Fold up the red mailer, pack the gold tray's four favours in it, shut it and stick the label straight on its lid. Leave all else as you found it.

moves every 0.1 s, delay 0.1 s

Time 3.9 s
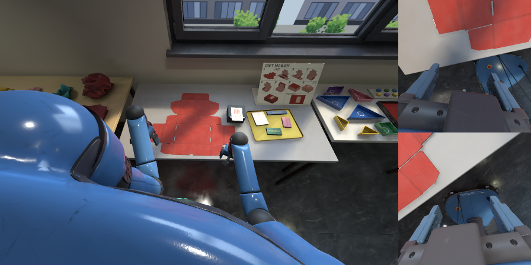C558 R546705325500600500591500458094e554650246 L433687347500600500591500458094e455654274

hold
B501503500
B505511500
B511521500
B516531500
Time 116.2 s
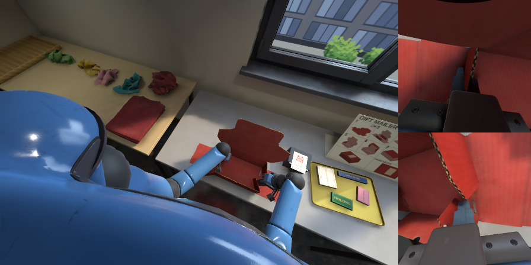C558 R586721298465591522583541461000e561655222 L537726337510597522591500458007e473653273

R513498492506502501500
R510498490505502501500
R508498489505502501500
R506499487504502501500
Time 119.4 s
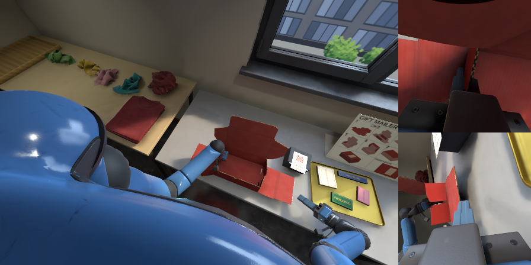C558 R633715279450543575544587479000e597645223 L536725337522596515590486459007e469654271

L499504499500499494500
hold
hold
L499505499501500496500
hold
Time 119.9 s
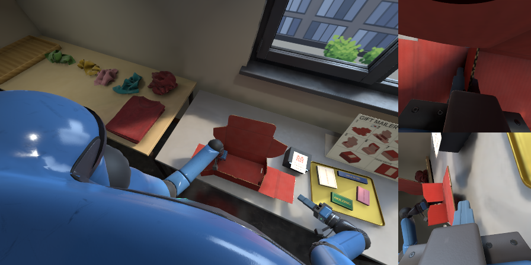C558 R633715279450543575545587479000e597645223 L536725337523596514590484459007e469654271

R499500500
R498499499
hold
hold
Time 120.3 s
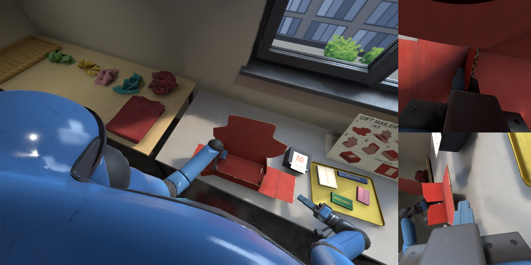C558 R633715279450543575544587479000e596646223 L536725337524596514590484459007e468654271

hold
R496503503500500501500
R492507505501500501500
R490509506501500501500
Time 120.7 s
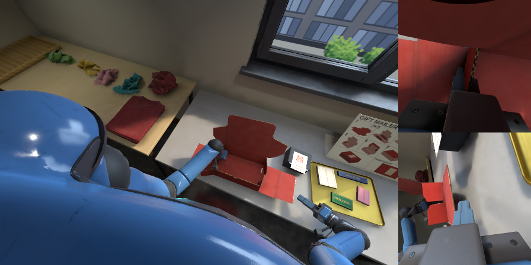C558 R632715279450543575544587479000e596645223 L536725337524596514590484459007e468654271

R489510507
R487509509
R486508509
R486507508499499501500
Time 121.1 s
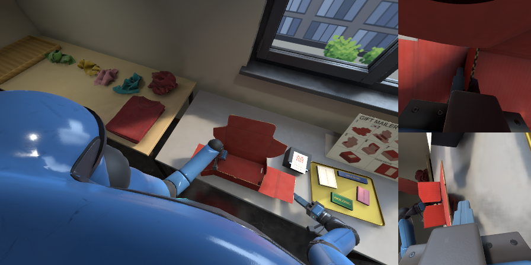C558 R627719283449542575543588480000e595646224 L536725337524596514590484459007e468654271

R486505508
R487503507
R488502505
R492499504500499500500 L500505499502500497500
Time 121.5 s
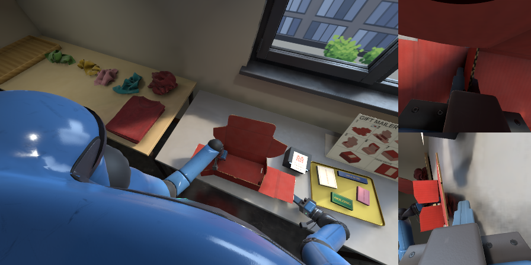C558 R621722286448542574542588480000e590648225 L536725337524596514590484459007e468654271

R496495504 L500505499502500499500
R497494503500499500500 L500505499503500500500
R496495504 L500505499503500500500
R496494505499499500500 L500504499503500501500
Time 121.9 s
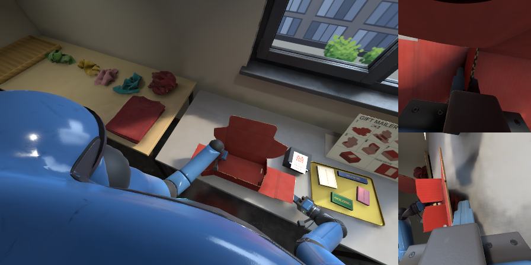C558 R619720287447542574543588480000e588649225 L536725337521596516590487459007e469654271

R495494505499498500500 L500504499503500502500
R495495505499498500500 L500504500503500502500
R496495505499498500500 L500505500503500502500
R497495505499498500500 L500506500503500503500
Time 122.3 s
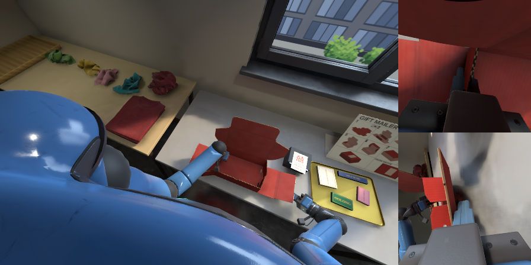C558 R617718289445543572543588480000e585650225 L536726337517597519591492459007e470654271

R497496506498498500500 L500507500503500503500
R497497505498498500500 L500508500503500503500
R496498504499498500500 L500510500503500503500
hold
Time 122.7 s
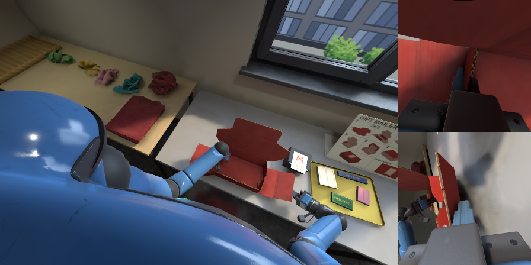C558 R615716292443545569544587480000e584650226 L537726337511597521591498459007e472653273

hold
R501501502
hold
R500500502499499501500
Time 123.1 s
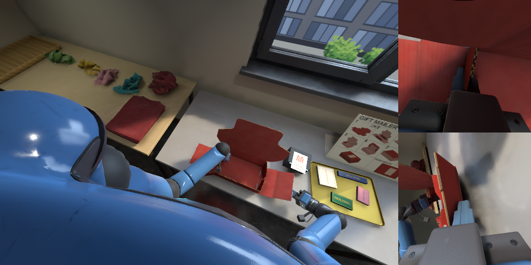C558 R615716292443545568545587480000e584650227 L537726337510597522591500459007e472653273

R498499505499498501500 L500510500501500501500
R496498509498497501500
R494497511498496501500
R491496512498495501500 L500510500502500501500
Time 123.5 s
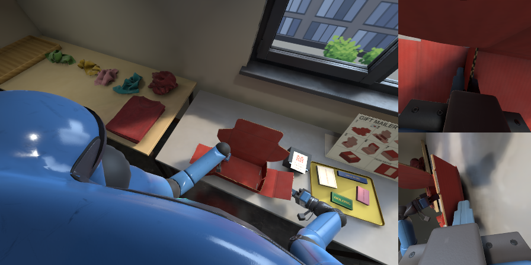C558 R614715294440546565544587480000e585650229 L537726338510597522591500459007e473653273

R489496512498496501500 L500510500502501501500
R489496510498497501500
R489496509498497501500
R490496509499497501514
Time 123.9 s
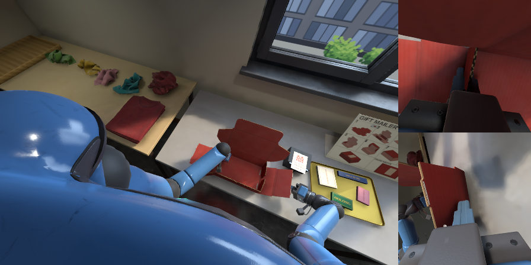C558 R609713298435547560545587480000e584650230 L537726337509597522591500459007e473653273

R491497508499499501509
R490496508499500500515
R490496508
R491496507500500499509
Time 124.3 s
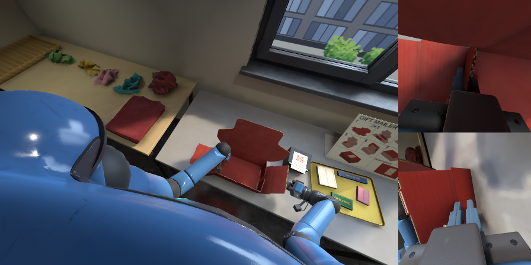C558 R605711301434548558545587479014e581651230 L537726337509597522591501459007e473653273

R491497506
R491497506500500499523
R490497506499500499500
R490497507499500499531
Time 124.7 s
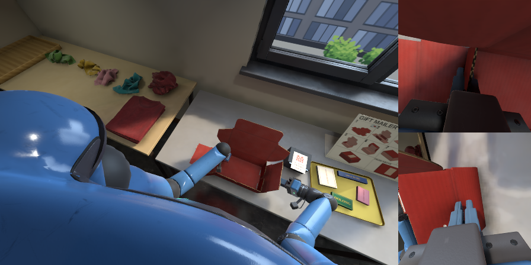C558 R601709303434549558546586480008e577652229 L537726337509597522591500459007e473653273

R491497506
R492496506500500499524
R492496505499501498500
R492496504499500498506
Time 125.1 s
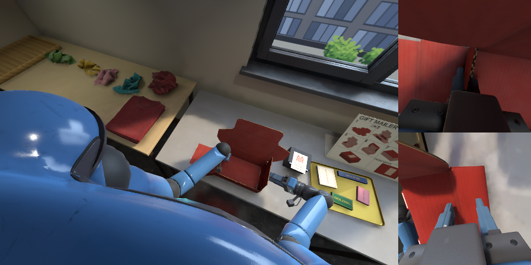C558 R596707305436551557548585478044e572653226 L537726337510597522591500459007e472653273

R492497505499500499500
R492499505499500499504
R492501506
R492502506
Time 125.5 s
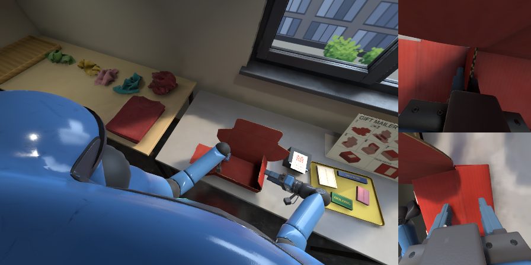C558 R593705306437553557550583477053e569654225 L537726337510597522591500459007e472653273

R492502505
R493502504
hold
R498502502
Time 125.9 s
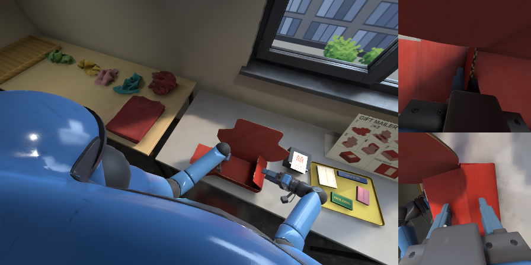C558 R590705308437553557550584477054e568654225 L537726337510597522591501459007e473653273

hold
hold
R499502502499500499505
R498503502498500497500
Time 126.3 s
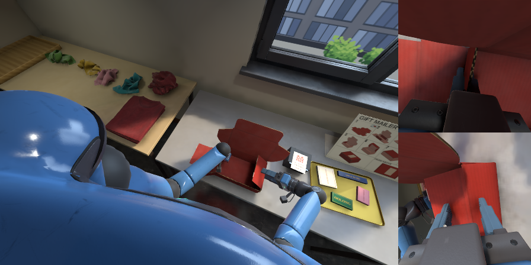C558 R590705308437553557550583477054e568654225 L537726337510597522591501459007e473653273

R497505503497500494500
R496506503496500492500
R496506503496500492500
R497507503496500493500
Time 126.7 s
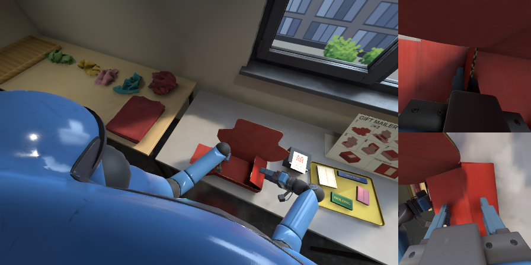C558 R589707308444563554559576473059e565654223 L537726337510597522591501459007e473653273

R497508502496500493500
R497508502497500493500
R498508502496500492500
R498509502496500491495
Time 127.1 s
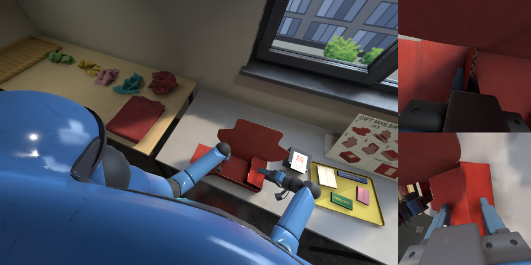C558 R588709308452572550568567469059e563655222 L537726337510597522591501459007e473653273

R499509502496500491500
R499509502495500490489
R500509502495500490500
R498509503495500491490
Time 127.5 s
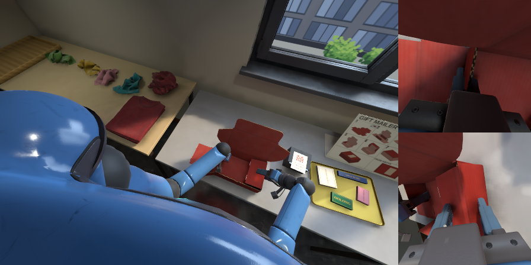C558 R588711309462580546576555466050e561655221 L537726337510597522591501459007e472653273

R499510502495500490500
R499510502495500490490
R500512502495500491500
R499512503496500492492
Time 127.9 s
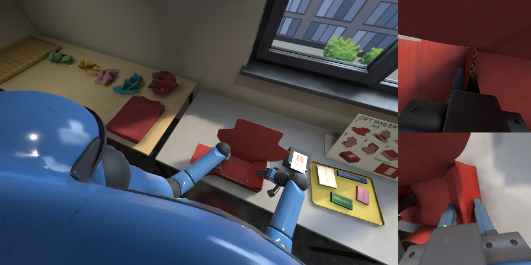C558 R589713308477589539584538462036e559655219 L537726338510597522591501459007e473653273

R500511502496500491500
R499511503496500492492
R500511502496500492500
R499511502496500493494
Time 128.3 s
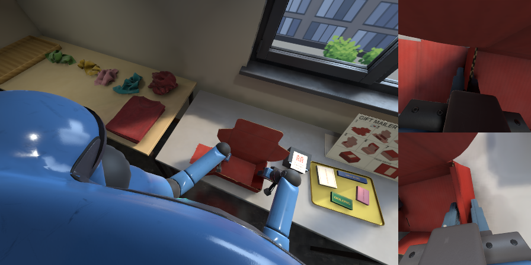C558 R590715308491594533589522460025e559655219 L537726338510597522591501459007e473653273

R499511501497500494500
R499512501497500495500
R499512501497500496500
R500510500498500497500
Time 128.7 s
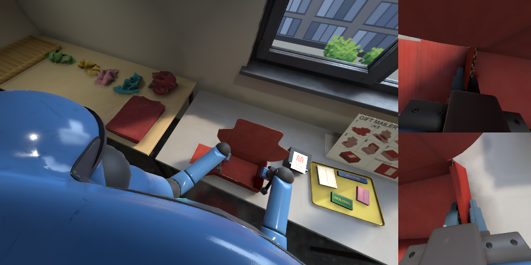C558 R591718308501596528591511459021e558655219 L537726337510597522591500459007e473653273

R500509500499500498500
R500508500499500499500
hold
hold
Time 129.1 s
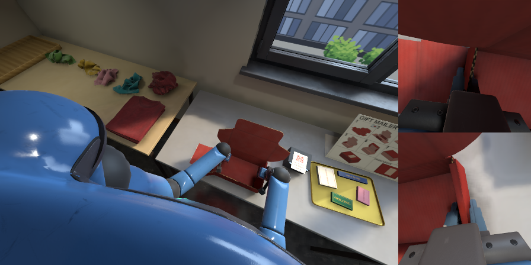C558 R591719308504596528591508459021e558655218 L537726337510597522591500459007e473653273

R501504500499500500493
R501504500498500498490
R502503500498500497490
R502503500498500498490
R502502500498500497490
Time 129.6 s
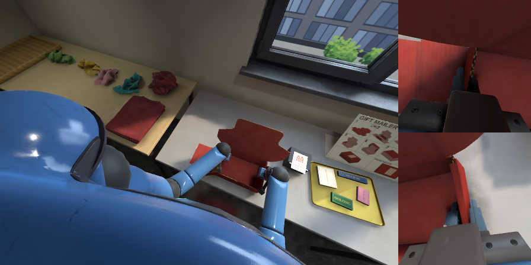C558 R591719307506596527591506459020e558655218 L537726337510597522591500459007e473653273

R502502499497500496490
R502501499497500496491
R502501500498500496500
R501501500498500497492
